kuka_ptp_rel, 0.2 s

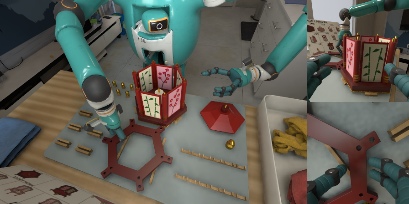R joints 102 18 -99 51 106 -69 171, 566 6 832, 0 0 -100, -50 -87 0, 36, tips 0 -27 145, 12 26 147, -12 26 146. L joints 86 97 -147 115 -132 -73 -89, 302 296 935, 50 -86 0, -86 -50 0, 89, tips 0 54 145, 12 -53 146, -12 -53 147. Torso joints 466. Base. Camera 796 265 1340, -62 -27 -74, -33 94 -7

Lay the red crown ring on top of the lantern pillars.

R: PTP_REL {A1 -0.14, A2 -0.10, A3 -0.02, A4 -0.15, A5 -0.06, A6 0.08, A7 -0.06}
R: GRIP(35.3)
L: GRIP(89.5)
